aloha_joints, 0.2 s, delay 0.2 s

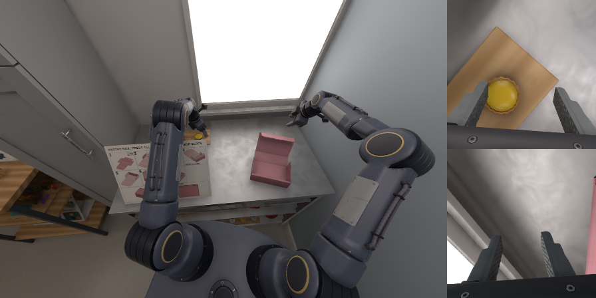R joints 8 50 15 57 -19 48 -80, 721 -200 210, 45 25 -85, -89 17 -42, 44. L joints -3 60 -32 59 24 53 118, 661 288 80, 20 -16 -97, -60 -80 1, 75. Torso joints 573. Base. Head 12 52. Camera 48 16 740, 60 13 -79, 21 -98 0
[-0.056, 1.042, -0.555, 1.032, 0.421, 0.924, 2.054, 0.69, 0.143, 0.877, 0.265, 0.994, -0.338, 0.831, -1.390, 0.40, 0.573, 0.000, 0.000, 0.000, 0.217, 0.901]

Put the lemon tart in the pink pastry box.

[0.000, 1.064, -0.568, 0.972, 0.436, 0.935, 2.082, 0.69, 0.142, 0.879, 0.265, 0.991, -0.338, 0.834, -1.390, 0.40, 0.573, 0.000, 0.000, 0.000, 0.216, 0.901]
